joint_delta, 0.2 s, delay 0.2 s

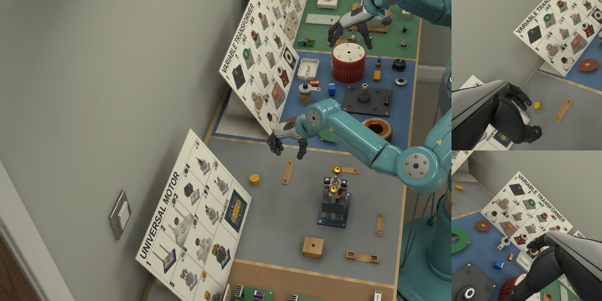R joints 9 18 -15 125 7 -91 22, 419 -209 1048, 0 0 -100, 100 0 0, 96, tips 15 -12 123, 21 106 124, 4 106 125. L joints 39 42 -48 94 38 -59 27, 524 241 1010, -1 0 -100, -97 23 0, 44, tips 16 -17 124, 24 -76 125, 6 -76 126. Torso joints 487. Base. Camera 262 1402 2280, 25 -65 -72, -96 -26 -10

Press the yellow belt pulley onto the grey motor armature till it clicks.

R500500501500501500500500 L603314494169424561506499t500500500i501500500m500500500 B500500500
